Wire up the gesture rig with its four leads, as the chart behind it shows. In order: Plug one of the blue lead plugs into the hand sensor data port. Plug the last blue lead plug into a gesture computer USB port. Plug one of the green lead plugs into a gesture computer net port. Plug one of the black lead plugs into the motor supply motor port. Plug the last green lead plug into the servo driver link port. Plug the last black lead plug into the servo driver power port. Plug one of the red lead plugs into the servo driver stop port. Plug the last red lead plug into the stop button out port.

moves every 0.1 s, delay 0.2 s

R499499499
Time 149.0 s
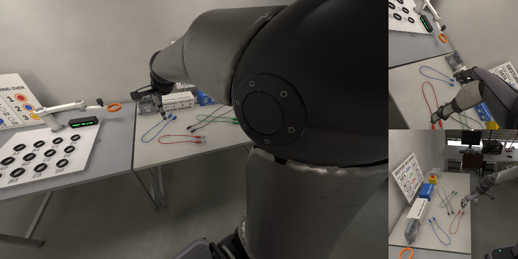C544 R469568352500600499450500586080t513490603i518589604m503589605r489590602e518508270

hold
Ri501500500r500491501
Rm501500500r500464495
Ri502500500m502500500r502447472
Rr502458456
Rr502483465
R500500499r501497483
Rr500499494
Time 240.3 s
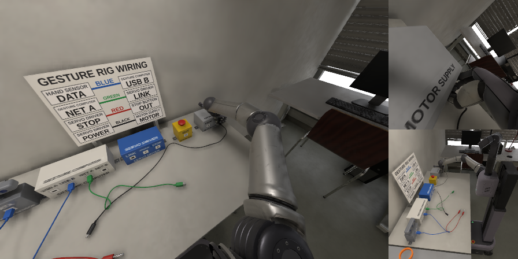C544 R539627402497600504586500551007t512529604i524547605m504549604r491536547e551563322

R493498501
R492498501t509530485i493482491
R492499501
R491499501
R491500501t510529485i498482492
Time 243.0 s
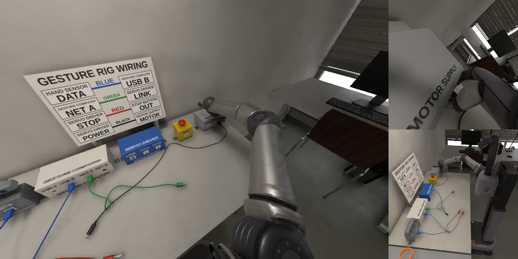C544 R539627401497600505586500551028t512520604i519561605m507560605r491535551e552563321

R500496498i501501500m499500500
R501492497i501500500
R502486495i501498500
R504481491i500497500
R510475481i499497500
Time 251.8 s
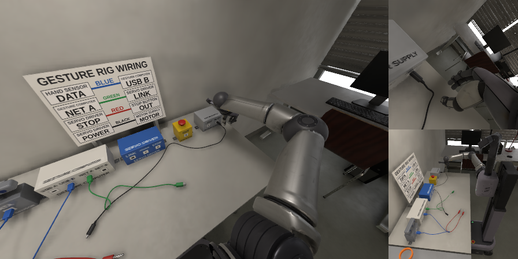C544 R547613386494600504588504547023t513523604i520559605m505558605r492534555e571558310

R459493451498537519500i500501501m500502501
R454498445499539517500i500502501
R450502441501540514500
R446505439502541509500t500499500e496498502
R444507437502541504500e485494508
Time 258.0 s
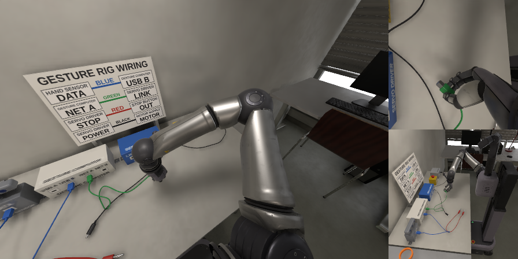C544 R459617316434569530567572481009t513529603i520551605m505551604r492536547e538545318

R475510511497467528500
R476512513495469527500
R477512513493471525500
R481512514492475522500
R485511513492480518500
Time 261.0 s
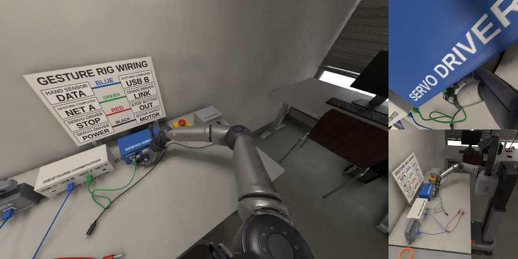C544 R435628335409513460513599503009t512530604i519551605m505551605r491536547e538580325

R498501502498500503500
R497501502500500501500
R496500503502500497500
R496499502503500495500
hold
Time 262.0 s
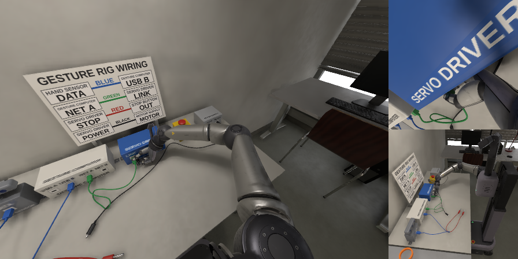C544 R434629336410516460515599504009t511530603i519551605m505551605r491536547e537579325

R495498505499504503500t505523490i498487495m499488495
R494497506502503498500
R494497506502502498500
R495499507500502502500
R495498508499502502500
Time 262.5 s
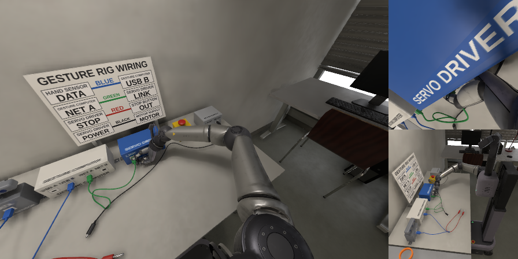C544 R433628337408512462513599502008t511530603i519551605m504551605r491536547e537580325

R495497508500501501500
R495497505
hold
R497498503501500500500
R498499500501499500500
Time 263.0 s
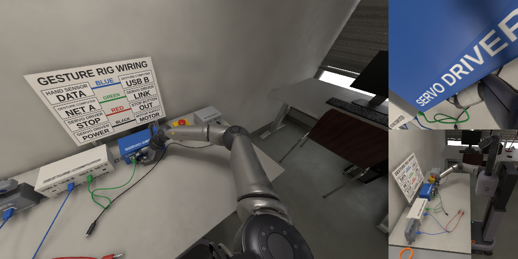C544 R433628338408513463513599501008t510531603i518551605m504552605r491536547e536580325

R499499498501498500500
R500499496
R500499496500498500500
R500499497
R500499497500499500500
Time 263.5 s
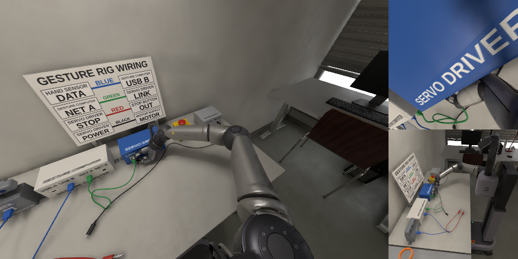C544 R433628337409513461513599503008t512530603i519551605m504551605r491536547e536580325

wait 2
R498499499t506526487i498484494m500485493
R498499500t505525488i499485494m500487493
R498499501t501509497i500495498m500495498
R498499500t500499500i500501500m500501500
Rt500498500i499503500m500502500
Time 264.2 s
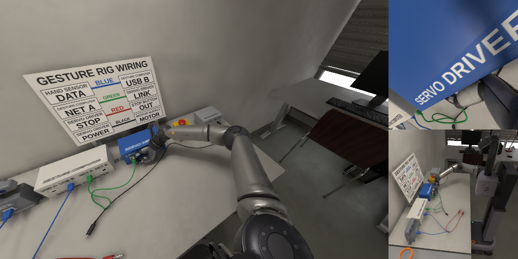C544 R433628337409513460513599503008t513530603i519551605m504551605r491536547e536580325

Rt501497500i499503500m500503500
Rt501496500i500504500m500504500
Rt500494500i501504500m500504500r500499504
Rt500495501i501502500m501503500r500498505
Ri501501500r500498506
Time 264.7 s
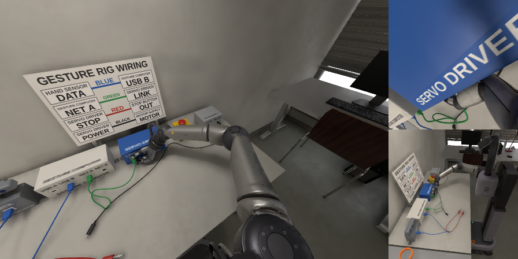C544 R433628338409513460513599503016t513526604i518555605m504555605r491536547e536580325

R504499500r500499504
R508498501r500499503
R513496502
R516494501501500499500m501501500r500500501
R520486498506500493500
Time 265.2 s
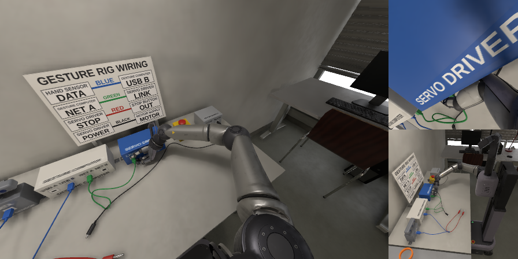C544 R434628338409513460513599503023t512521605i520557605m505557605r492534554e537580325

R522479492511499485500
R524471485517499476500m499500500
R525468479520500471500
R522471480521501472500
R517478482518501476500
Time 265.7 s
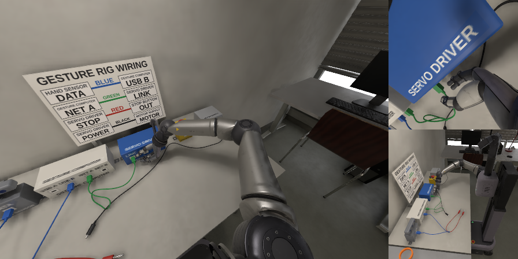C544 R442622336412529462526596512024t513521605i520557605m506558605r492534555e543571324

R510487489512501484500
R504494494
hold
hold
hold
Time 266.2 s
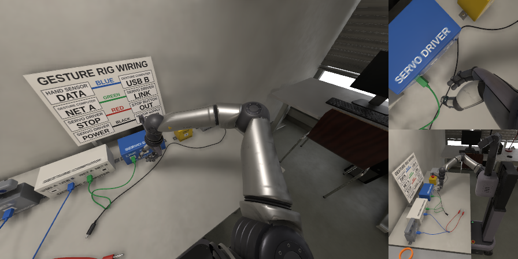C544 R450615331426561473553579531024t513521605i520557605m505558605r492534555e541555322

hold
hold
R499500498
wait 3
R497492496501489498500t500498500i500502500m500501500
R494485492502478496500
R487483486504467494500
R482486479505461493500
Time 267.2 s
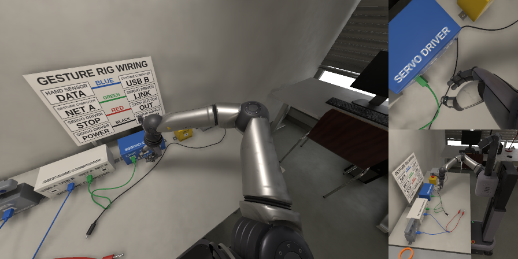C544 R449614330428563469553577535025t512520605i520558605m505558605r492534555e539555322

R477492473507458494500
R476496469508458494500
R475499467509458495500
R474501466511458495500
R474503465512458497500
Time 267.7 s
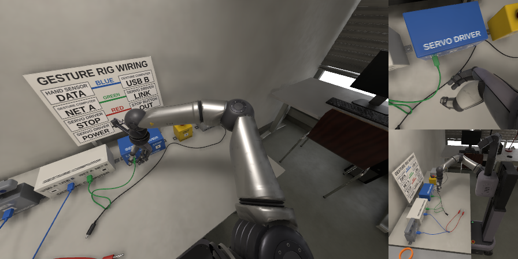C544 R443610321456571445534570563027t512519605i520559605m505559605r492534555e528553321

R474504463513458498500
R474505462514458500500
R474505462515458501500
R475508462516459503500
R476510463516460506500
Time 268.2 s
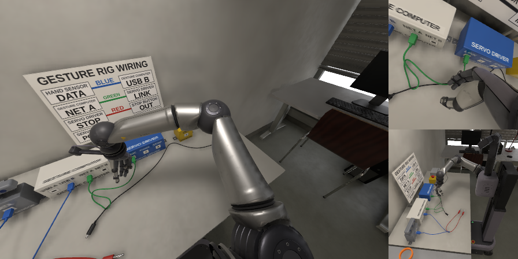C544 R433611307496582443491556582027t512519605i520559605m505559605r492534555e512552318

R477511463516460508500
R479511464515460510500
R481512465515461512500
R483514467513461514500
R484516470511463516500
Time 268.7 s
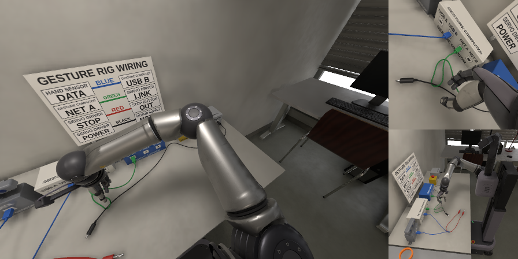C544 R422616291516595472435532569027t512519605i520559605m505559605r492534555e500551312

R485516475509465516500
R489515481507469515500
R493513487505475513500
R497509492503484508500
hold
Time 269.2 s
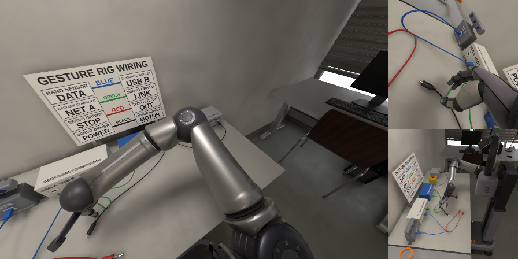C544 R416622282506599492406508533027t512519605i520559605m505559605r492534555e499554313

hold
hold
hold
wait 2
R500500501
hold
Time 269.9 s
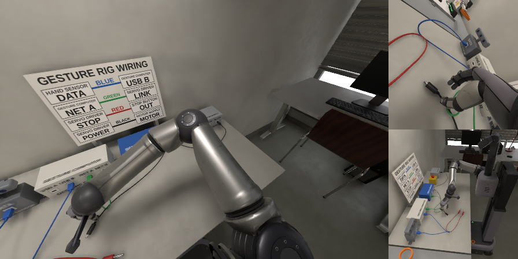C544 R415625280500600495402501520027t512519605i520559605m505559605r492534555e500556314

R501500501
hold
hold
hold
R497508491500496501500
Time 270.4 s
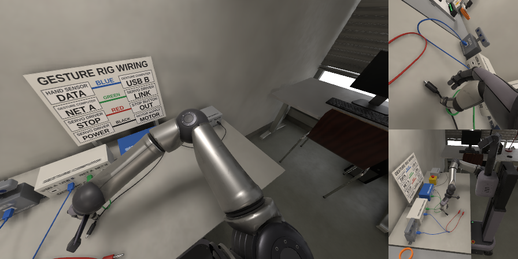C544 R415625280500600495402501520027t512519605i520559605m505559605r492534555e500556314

R496516484500492501500
R496523482500491500500
R498523486500493500500
R499519492
R499513496t500505500i500497500m500496500
R499507498i500496500m500495500
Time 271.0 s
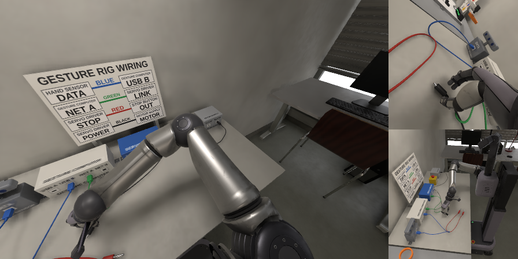C544 R414631276500600495401501512027t512519605i520559605m505559605r492534555e497559313

R499504498i500496500
Rt500504499i500499500m500499499
Rt501510497i500496499m500496498r500500499
Rt502516495i499493498m500493497r500500497
Rt502516494i499492497m500492497
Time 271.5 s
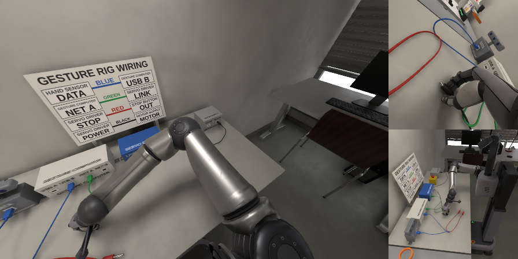C544 R414635274500600494401500510017t513525604i520555605m505554605r492534555e495562313

Rt501515494i499492497m500492497r500500498
R500499500i499492498r500500498
R500496500r500500498e501501501
R499491500m499492497r500500498e502498501
R500484499t501515495i499491498m499491497r500500498
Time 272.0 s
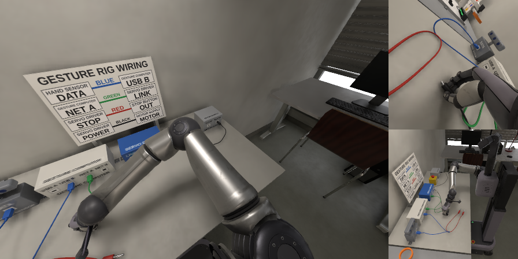C544 R414635274500600494401500510009t513531603i520553604m505552604r492534552e495562313

R500477498
R500471498t501516494i499490497m500491496r500501498
R501470498
R501477499
hold
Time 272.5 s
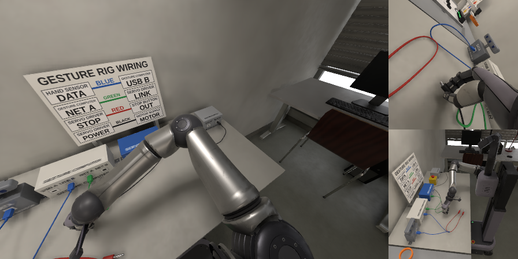C544 R413628274500600494401500511009t513530603i520552605m505551604r492534549e497558313

Rt501517493i498492497r500501499
hold
hold
R501493502499508494500
R503487506498517488500
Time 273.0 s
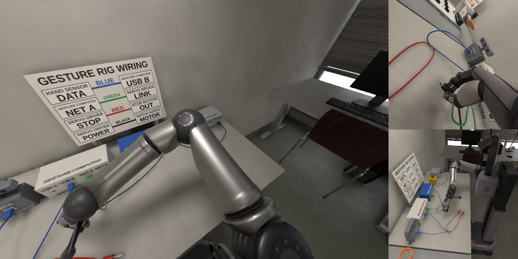C544 R414623274500600494401500511008t513530603i519552605m505551604r492536547e498555312

R506483511496526482500
R510484516494531479500
R515487521491533479500
R518489525489535480500
R522492529488536482500
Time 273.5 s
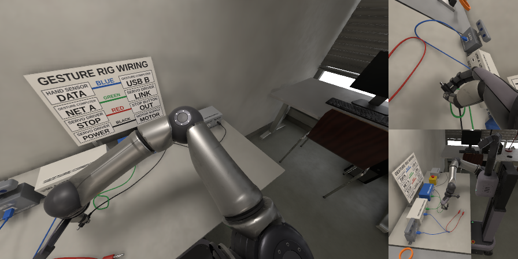C544 R416618278514598488408518534008t513530603i519552605m505551604r492536547e496551309

R524494532487537484500
R527497534488538488500
R529499534489540491500
R531500535492541494500
R532500536494541496500
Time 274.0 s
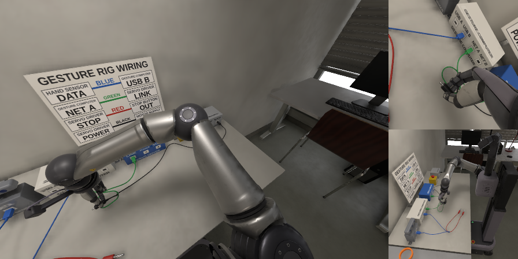C544 R425615289525588460444547568008t513530603i519552605m505551604r492536547e500550311

R532502537499541498500
R531503536503542499500
R530503534508541499500
R529503531512540498500
R527504529515539496500
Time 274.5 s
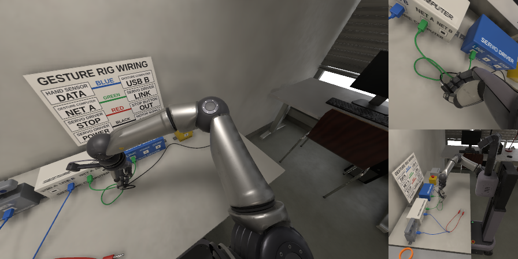C544 R438616304499584446494554584008t513530603i519552605m505551604r492536547e513548316

R524507528517538494500
R521508527519537491500
R519509525519536488500
R516510523519534486500
R513511521517531484500
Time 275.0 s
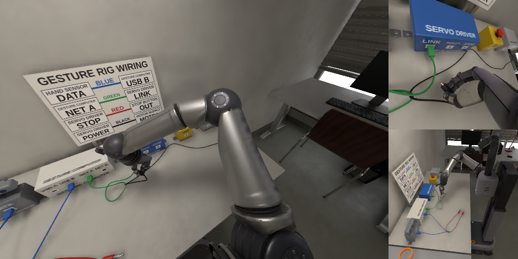C544 R450619319480595475550532581008t513530603i519552605m505551604r492536547e514541314

R507512517514527485500
R503511512511522487500
R500508507507514492500
hold
hold
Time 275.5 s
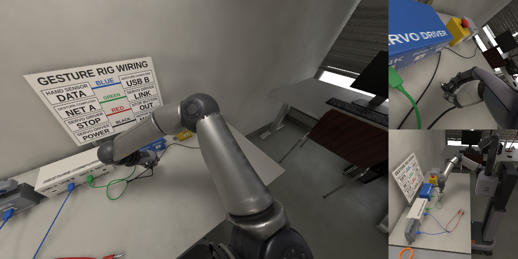C544 R454623327494600499581505559008t513530603i519552605m505551604r492536547e503544310

R501499499501500499500
hold
hold
hold
hold
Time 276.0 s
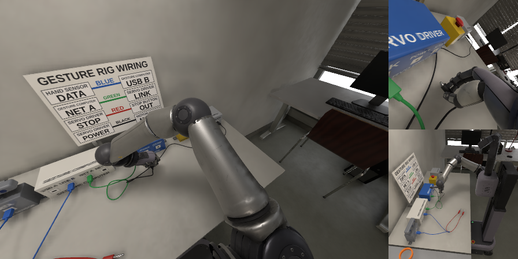C544 R454624328498600503584500554008t513530603i519552605m505551604r492536547e500545309

hold
hold
R500499498
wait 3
R494502508
R488504518499499500500
R484505526
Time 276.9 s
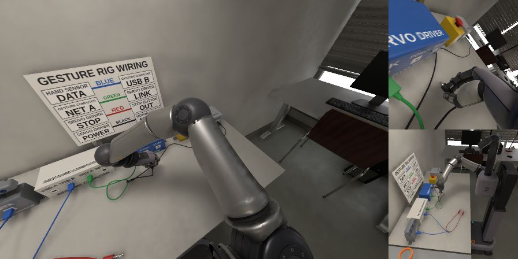C544 R454624328498600503584500554008t513530603i519552605m505551604r492536547e500545309

R483504528
R485504525500499500500
R488503521
R491502515
R494500510
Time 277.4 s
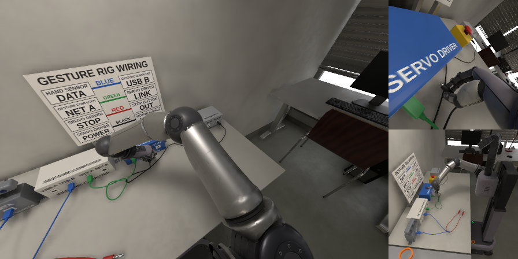C544 R448626338499600502584500555008t513530603i519552605m505551604r492536547e496551309

R496498506
R497498504
R499499503
R500501502
R499500501
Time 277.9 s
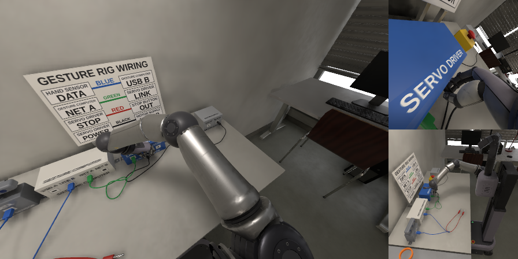C544 R446626342498600502583500555008t513530603i519552605m505551604r492536547e493554309

R498498500
R497497499
R497497499
R498498500
R498500502
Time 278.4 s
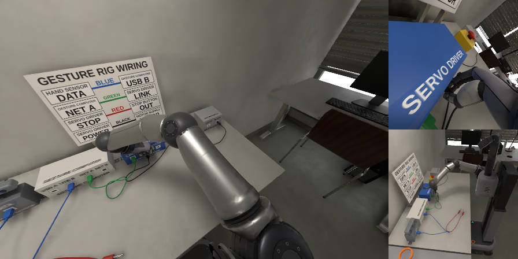C544 R445626342498600502583500555008t513531603i519552605m505551604r492536547e493555309

R498500503
R498501504
R498500503
hold
hold
